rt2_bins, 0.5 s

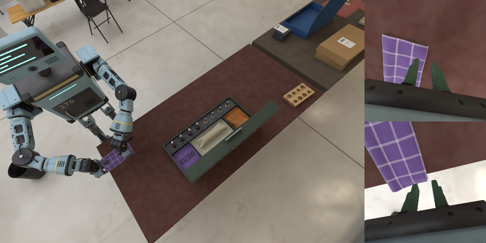R 518 -123 863, -8 3 -100, 100 -4 -8, 28. L 517 78 866, -7 -2 -100, 100 0 -7, 27. Base. Camera 1099 252 2036, -41 21 -89, 60 80 -9

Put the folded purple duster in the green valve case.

0 117 115 141 159 143 79 179 108 146 163 100 119 130 186 128 128 128
